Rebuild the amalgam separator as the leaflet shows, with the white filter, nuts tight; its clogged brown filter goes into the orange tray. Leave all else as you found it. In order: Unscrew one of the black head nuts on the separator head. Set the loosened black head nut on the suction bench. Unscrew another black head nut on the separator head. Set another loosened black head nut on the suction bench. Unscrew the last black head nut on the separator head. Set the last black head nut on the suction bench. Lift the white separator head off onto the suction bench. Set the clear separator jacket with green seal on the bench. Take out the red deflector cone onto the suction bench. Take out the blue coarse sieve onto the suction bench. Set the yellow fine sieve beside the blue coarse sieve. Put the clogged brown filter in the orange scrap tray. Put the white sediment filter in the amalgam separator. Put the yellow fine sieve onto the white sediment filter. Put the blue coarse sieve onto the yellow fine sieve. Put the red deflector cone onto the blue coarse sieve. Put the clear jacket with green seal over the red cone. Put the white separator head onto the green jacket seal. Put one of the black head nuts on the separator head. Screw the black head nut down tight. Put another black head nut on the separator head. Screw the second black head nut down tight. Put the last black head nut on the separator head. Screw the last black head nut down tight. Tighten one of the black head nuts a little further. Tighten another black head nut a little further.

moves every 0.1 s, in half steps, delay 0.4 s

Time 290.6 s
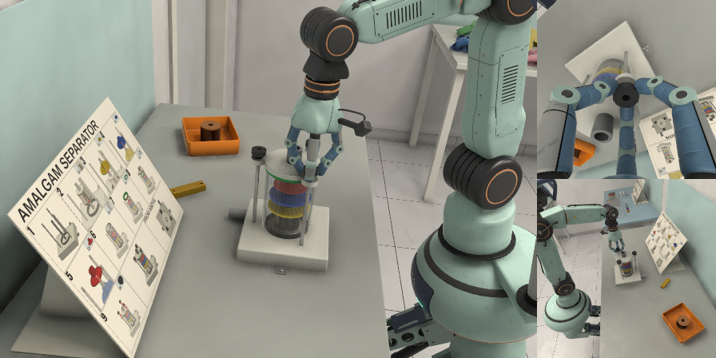C530 R529622460500600500404500472022t500481646i516509646m484510646e609543493

R503504500500612500500i482485489m515486490
R502502501500610500500
R500502500500610500500
R501502498500610500500
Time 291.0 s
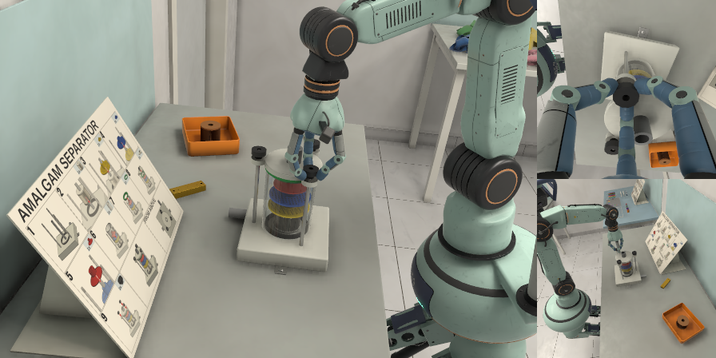C530 R529622460500600500415500552022t500481646i516509646m484510646e609543493

R501502498500612500500
R501504498500610500500
R500504500500610500500
R500502500500610500500
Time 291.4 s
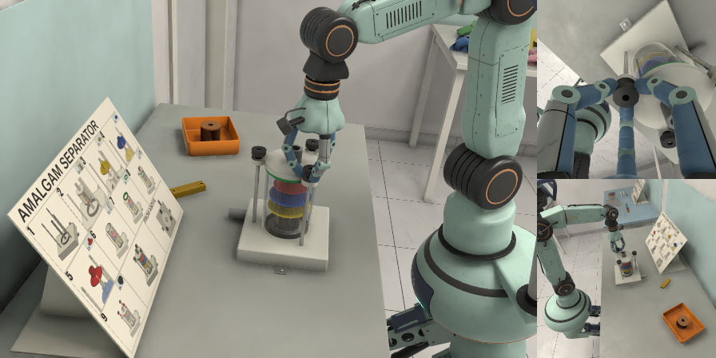C530 R530622460500600500481500598022t500480646i516509647m484510646e609543493

R500500500500588500500t500510496i490492495m509492496
R498496499500546500500t500501500i499499500m501499500
R498494499500492500500t500498500i502501500m499501500
R498496499500436500500t500496500i503502500m497502500
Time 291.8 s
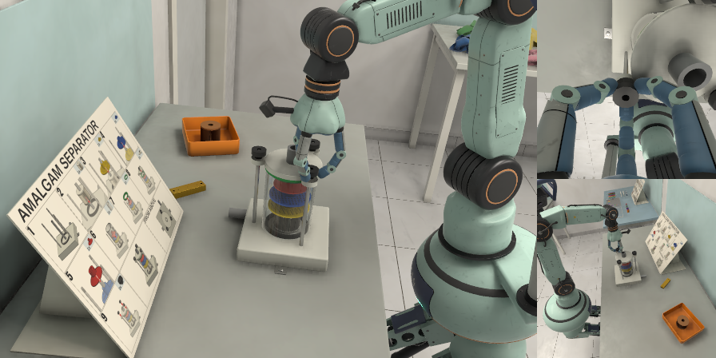C530 R530622460500600500560500580022t500480646i516509647m483509646e609543493

R498498499500402500500t500494499i507503499m495503499
R500498500500392500500t500494500i507503499m494504500
R500500500500392500500t500497500i505502499m496502500
R500500500500390500500t500499500i502501500
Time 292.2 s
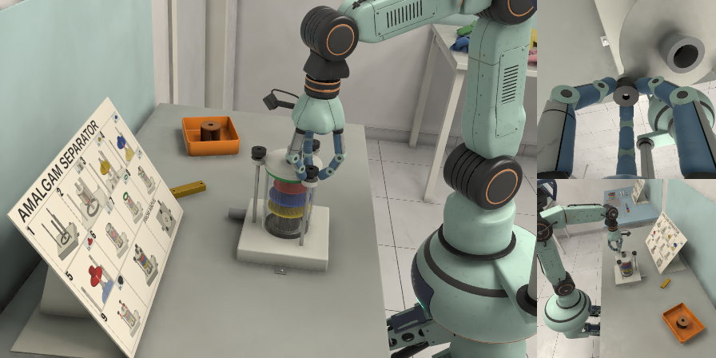C530 R530621460500600500573500568027t500478647i518511647m482511647e609543493

R500500500500392500500
R500500500500390500500
R502500501500390500500
R500500500500392500500
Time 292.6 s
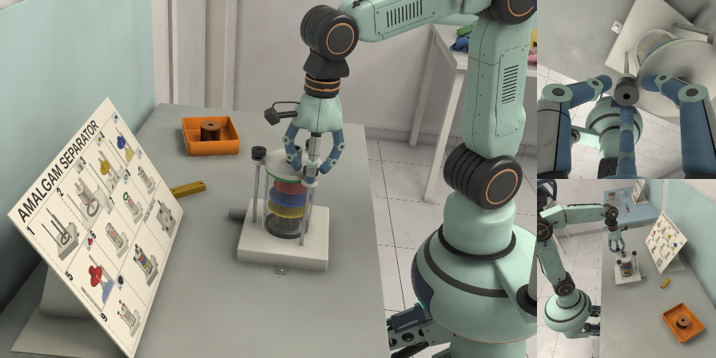C530 R530621460500600500500500600039t500473647i524514646m477514646e609543493

R500500500500390500500
R500500500500390500500
R500500500500392500500
R500500500501390498500
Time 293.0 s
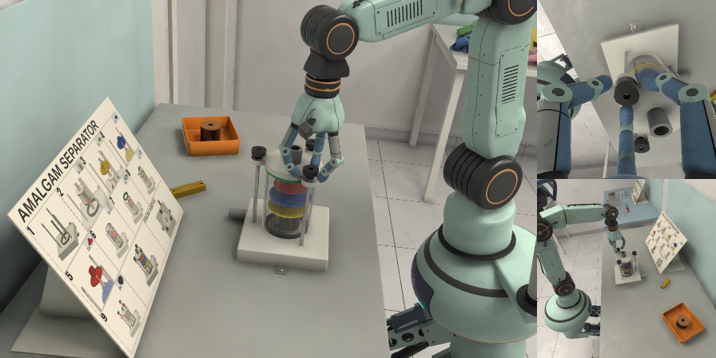C530 R530621460500600500426500567039t500473646i524514647m477514646e609543493

R500500500501390498500
R500500500500390500500
R500500500500392500500
R500500500500390500500
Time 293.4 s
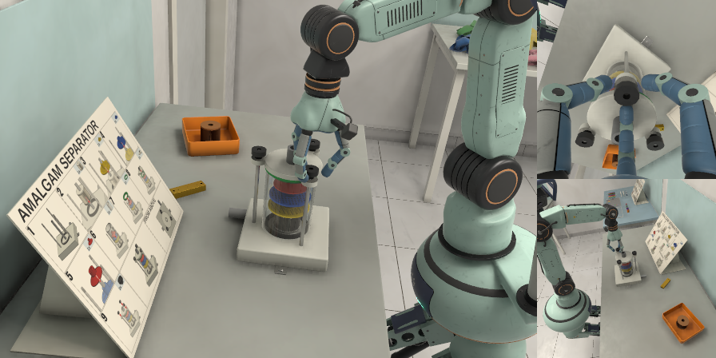C530 R530621460500600500400500491039t500473646i524514647m477513646e609543493

R500500500500390500500
R500500500500390500500
R500500500500390500500
R500500500500392500500
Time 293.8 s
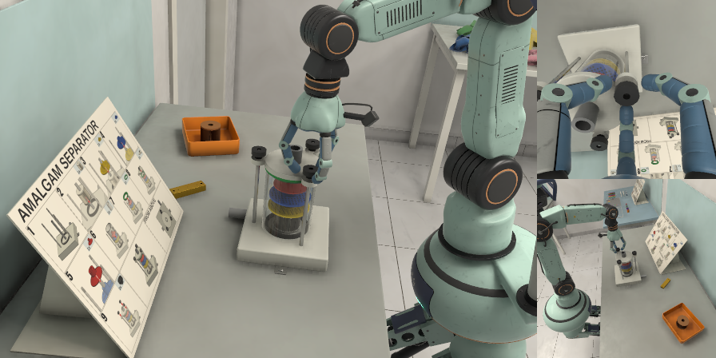C530 R530621460500600500440500420039t500473646i524514647m477513646e609543493

R500500500500390500500
R500500500500390500500
R500500500500392500500
R500500500500392500500
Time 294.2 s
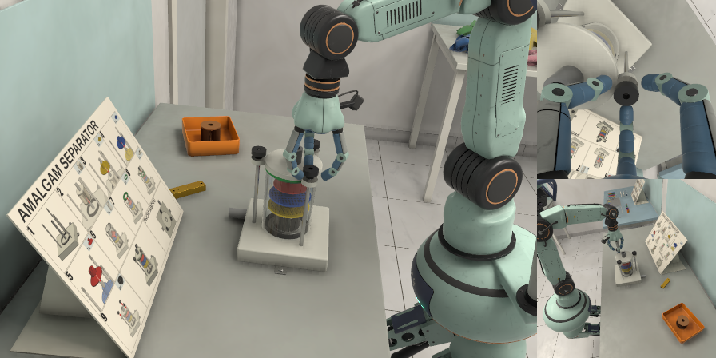C530 R530621460500600500520500402039t500473646i524514647m477513646e609543493

R500500500500390500500
R500500500500390500500
R500500500499412502500t500504500i496498500m504498500
R500500500499454502500
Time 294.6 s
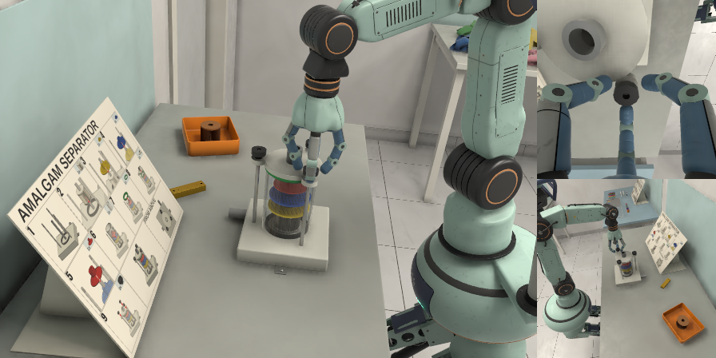C530 R530621460500600500586500449039t500473646i524514647m477513646e609543493

Rt500504500i496498500
Rt500504500i496498500m504498500
Rt500504500i496498500m504498500
Rt500504500i496498500
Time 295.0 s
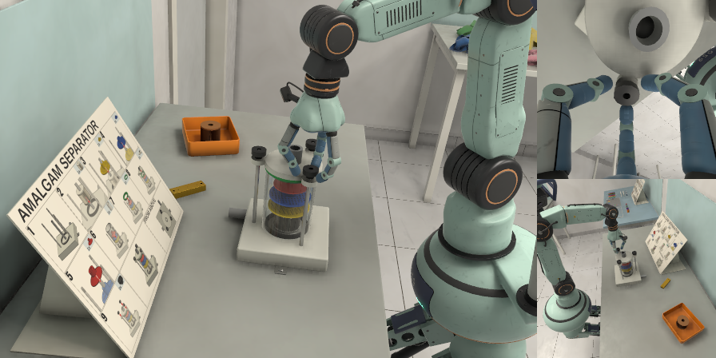C530 R530621460500600500599500516036t500474646i523513647m478513646e609543493

Rt500499500i496497500m504498500
R500502500500520500500t500505498i494496497m506496497
R500502500500564500500t500511495i486492493m513492493
R500500500500598500500t500517492i479489488m519488488
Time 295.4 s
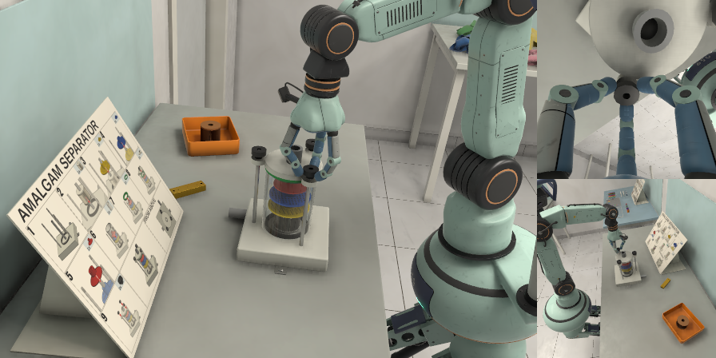C530 R530621460500600500598500518027t500479647i519511647m482511646e609543493

R500500500500608500500i480491488
R500500500500610500500
R498500499500610500500i480492489
R498500499500612500500m518488489
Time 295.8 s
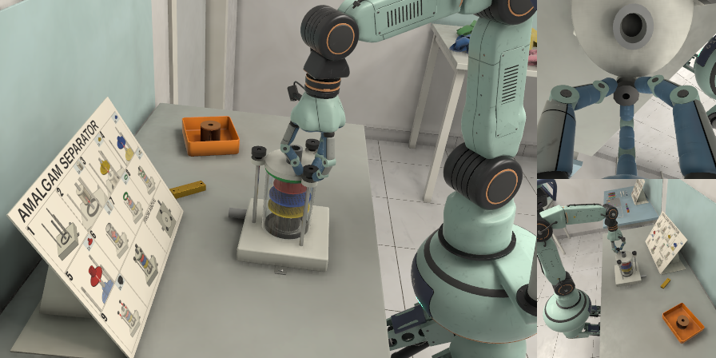C530 R530621460500600500599500486024t500480646i518509646m484510646e609543493

R500498500500612500500
R500498500498610499500
R500500500498610499500
R500500500500610500500
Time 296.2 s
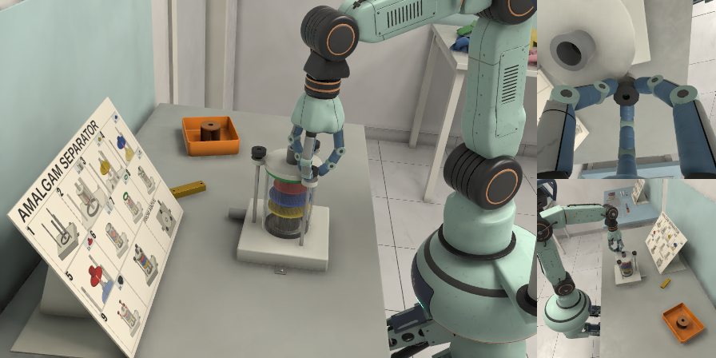C530 R530621460500600500557500418023t500481646i517508646m484510646e609543493

R500500500500610500500
R499498502500610500500
R499498502500610500500
R500500500500610500500i480493489m517487489
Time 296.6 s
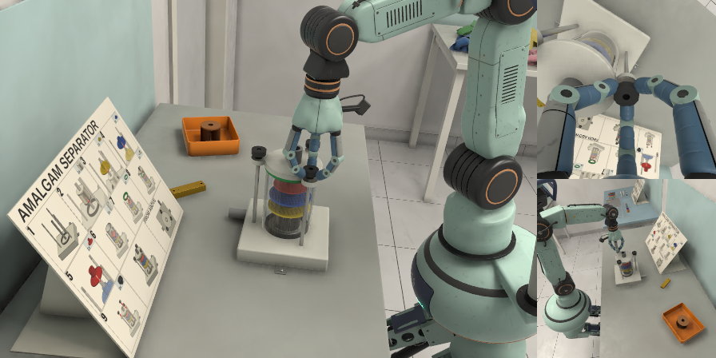C530 R530621460500600500477500403023t500481646i517509646m484510646e609543493

R500500500500608500500
R500498500500610500500
R500498500500608500500
R500500503500608500500
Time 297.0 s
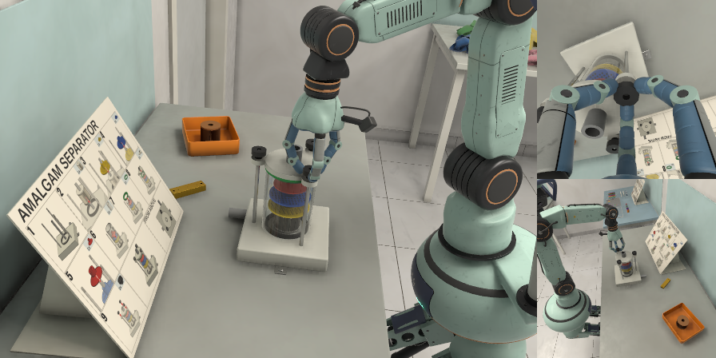C530 R530621460500600500412500453023t500481646i517508646m484510646e609543493

R502500501499608502500
R502498501499610502500
R502498501500612500500
R500500500500610500500
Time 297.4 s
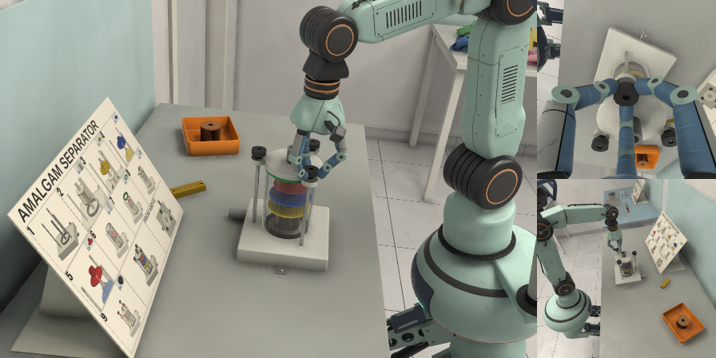C530 R530621460500600500406500534023t500481646i517509646m483510646e608543493

R502498501500610500500
R502498501500610500500
R500500500500608500500
R501500498500610500500
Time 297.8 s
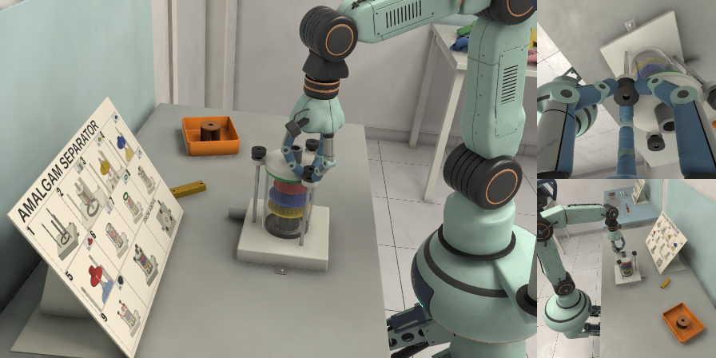C530 R529621460500600500462500592023t500481646i517509646m483510646e609543493

R501498498500610500500i481493490m519487488
R501500498500588500500t500508497i489496495m511492494
R501500498500544500500t500501500i499500500m501499500
R501498498500490500500t500498500i502501500m498501500
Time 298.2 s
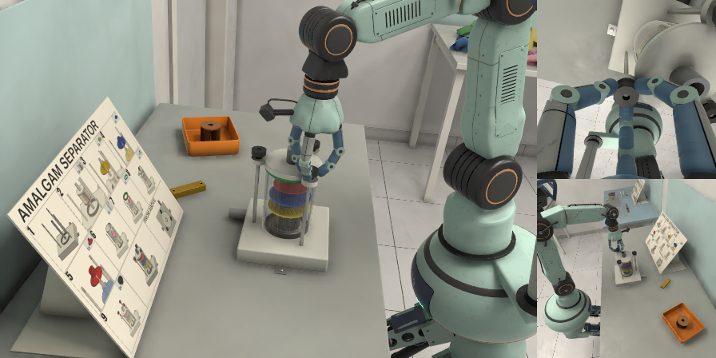C530 R529621460500600500543500590023t500481646i516509646m483510646e608543493

R500500500500436500500t500496500i503502500m496502500
R500500500500402500500t500494500i505503500m495503500
R500500500500390500500t500494500i505503500m495504500
R500500500500392500500t500496500m497502500
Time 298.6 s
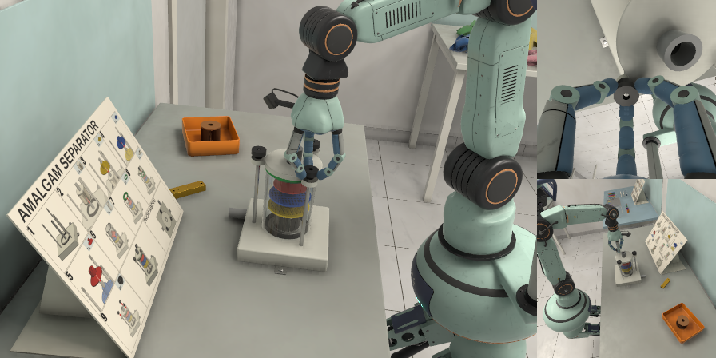C530 R529621460500600500580500559025t500480646i518510646m482510646e609543493

R500500500500392500500
R500500500500390500500
R500500500500390500500
R500500500500392500500
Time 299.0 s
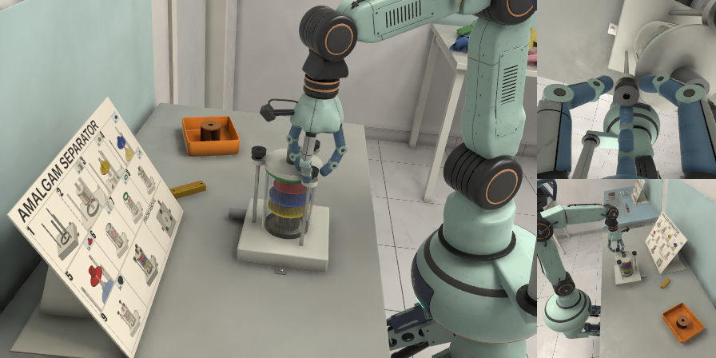C530 R529621460500600500521500598037t500473646i522513646m477513646e608543493

R500500500500392500500
R500500500500392500500
R500500500500392500500
R500500500500390500500
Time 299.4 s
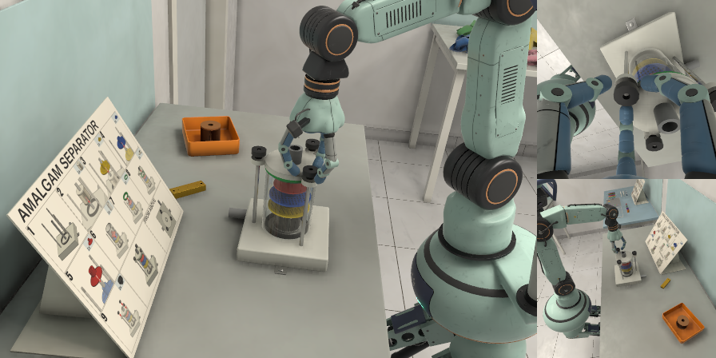C530 R530621460500600500441500581039t500472646i524514646m477513646e608543493

R500500500500390500500
R500500500500390500500
R500500500500392500500
R500500500501390498500
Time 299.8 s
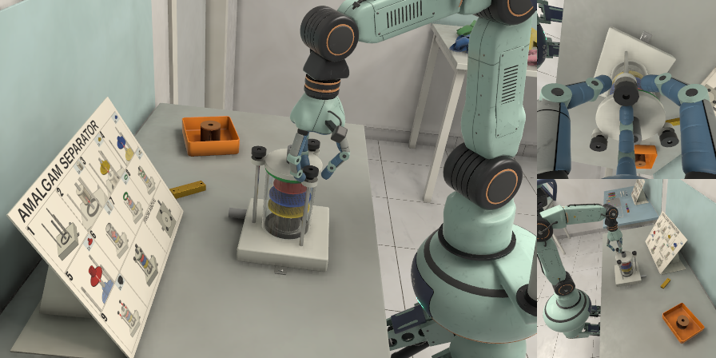C530 R530621460500600500401500512039t500472646i524514646m477513646e609543493

R500500500501392498500
R500500500500390500500
R500500500500392500500
R500500500500390500500
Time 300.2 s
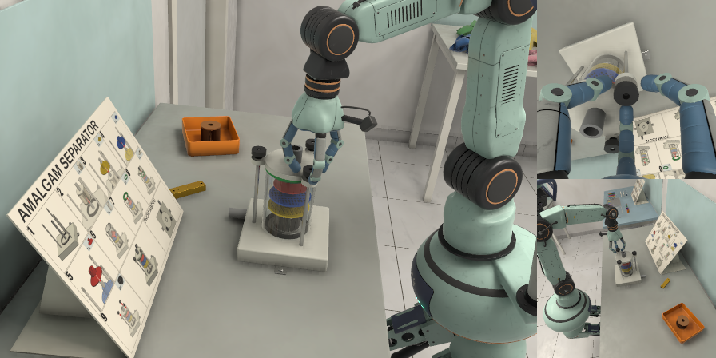C530 R530621460500600500425500434039t500472646i524514646m477513646e609543493

R500500500500392500500
R500500500500392500500
R500500500500392500500
R500500500500392500500
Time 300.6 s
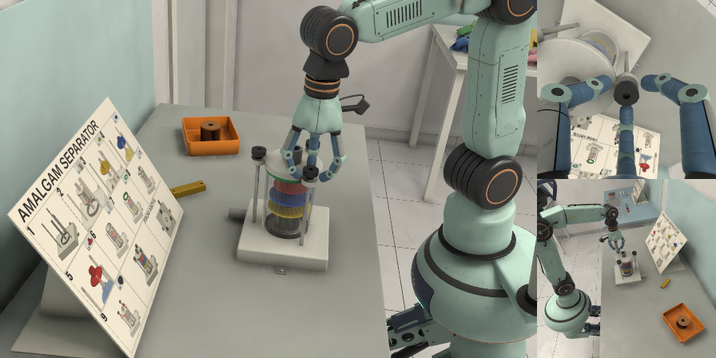C530 R530621460500600500499500400039t500472646i524514646m477513646e609543493

R500500500500390500500
R500500500500388500500
R500500500500392500500
R500500500500412500500t500504500i496498500m504498500
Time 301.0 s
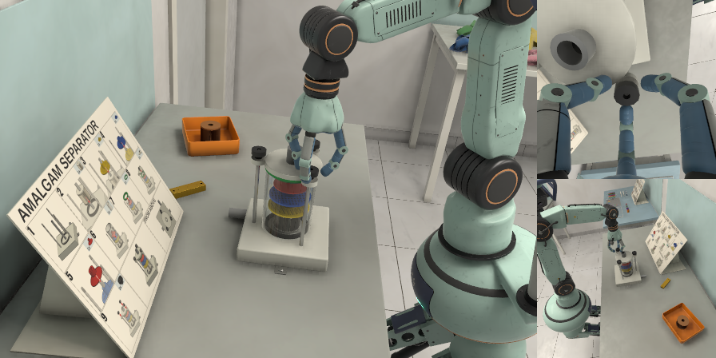C530 R529621460500600500573500431039t500472646i524514646m477513646e609543493

R500500500500454500500
hold
Rt500504500i496498500m504498500
Rt500504500i497498500m504498500
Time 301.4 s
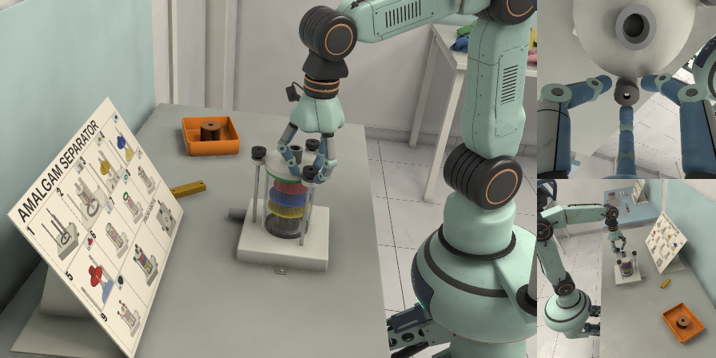C530 R529621460500600500600500506039t500473646i524514646m477513646e608543493

Ri497498500
Rt500504500i496498500m499500500
R500500500500520500500t500503499i495497498m505497498
R500502500500564500500t500508496i489493494m512493494
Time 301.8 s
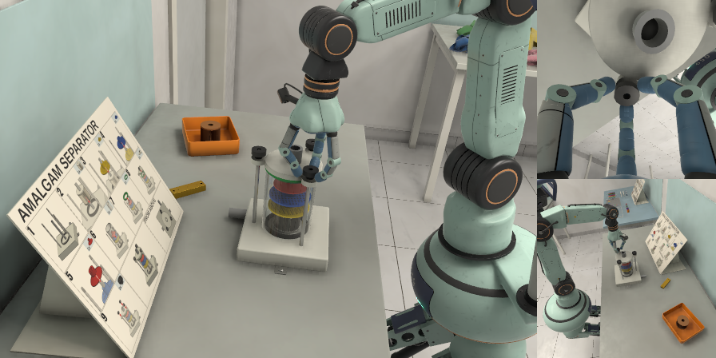C530 R529621460500600500598500518029t500478646i519511646m481511646e608543493

R502502501500596500500t500510495i486492492m515491492
R502500501500608500500t500511495i485492492m515491492
R500500500500610500500t500512494i484492491m516491491
R500500500500610500500t500514493i482491490m518491490
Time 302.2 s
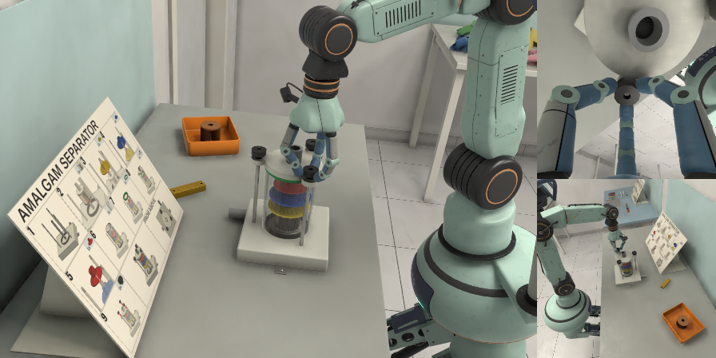C530 R529621460500600500600500505025t500480647i518510647m482511646e608543493

R500500500500610500500i481490489m519490490
R502500501500610500500
R502500501500610500500
R500500500500608500500
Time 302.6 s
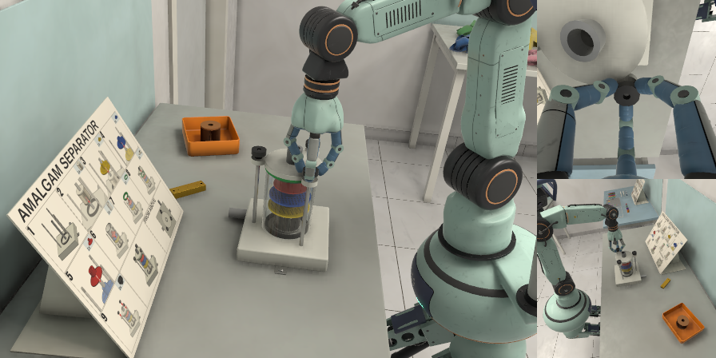C530 R529622460500600500572500431023t500480646i517509646m483509646e609543493

R500500500500610500500
R500500500500610500500
R500500500500608500500
R500500500500610500500
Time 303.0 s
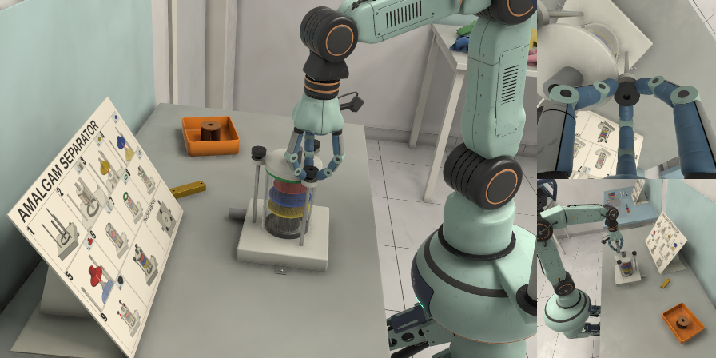C530 R529622460500600500497500400023t500481645i517510646m483509646e609543493

R500500500500610500500
R500500500500608500500
R500500500500608500500
R500500500500610500500
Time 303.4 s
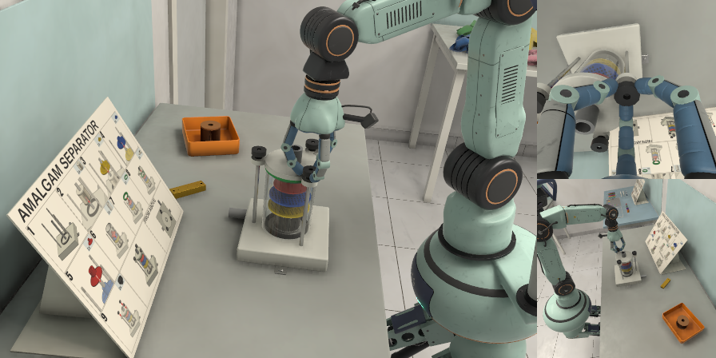C530 R530622460500600500424500435023t500481645i517509646m483509646e609543493

R500500500500612500500
R498500499500610500500
R498500499499608502500
R500500500499610502500
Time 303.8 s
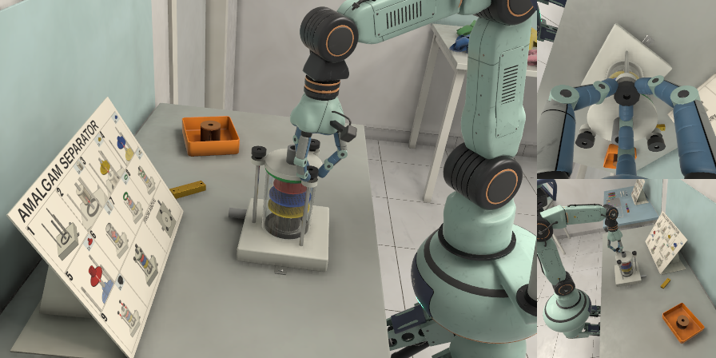C530 R530622460500600500401500512023t500481645i517509646m483509646e609543493

R500500500500610500500
R498500499500610500500m519492490
R498498499500610500500
R500498500500610500500
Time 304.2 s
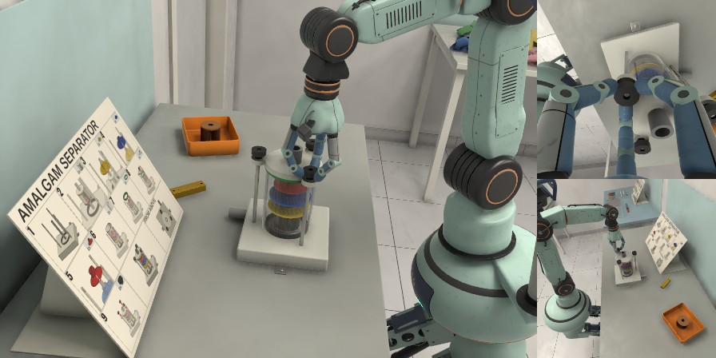C530 R530622460500600500443500582023t500480645i517509646m483509646e609543493

R499500502500610500500
R499500502500610500500
R500500500500586500500t500508497i489494495m511495495
R500500500500544500500t500501500i499499500m501499500
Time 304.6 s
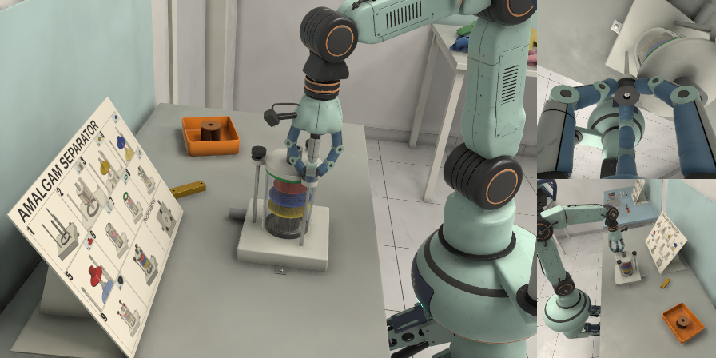C530 R530622460500600500523500597023t500481645i517509646m484509646e608543493

R500500500500492500500t500498500i502501500m498501500
R499500502500436500500t500496500i503502500m497502500
R499500502500402500500t500495500i504502500m497503500
R500500500500392500500t500497500
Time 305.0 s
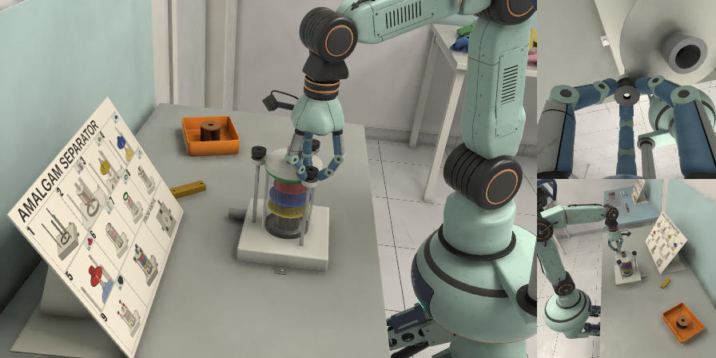C530 R530622460500600500580500560023t500480646i518509646m483509646e608543493

R500500500500392500500m497502500
R500500500500392500500t500499500i502501500
R500500500500390500500t500498500i501501500
R500500500500390500500i501501500m498501500
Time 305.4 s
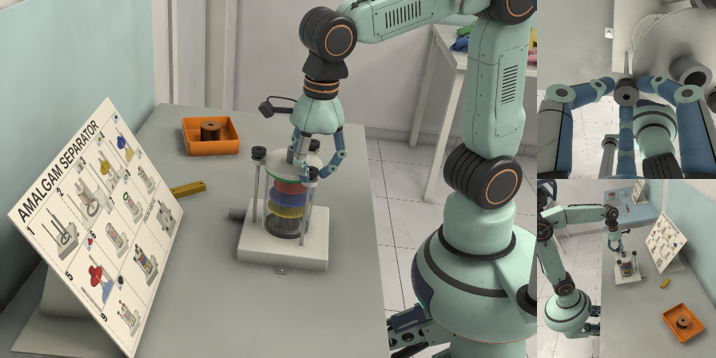C530 R529622460500600500540500592032t500476646i521511646m480512646e608543493

R500500500500390500500i501501500
R500500500500392500500
R500500500500390500500
R500500500500390500500
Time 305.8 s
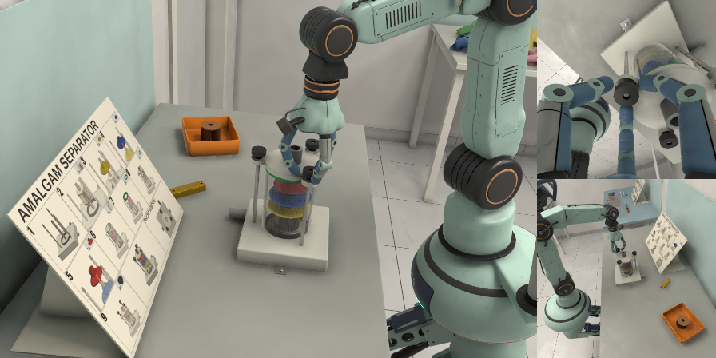C530 R529622460500600500459500591036t500474646i523513646m477513646e608543493

R500500500500392500500t500499501
R500500500500392500500
R500500500500392500500
R500500500500390500500
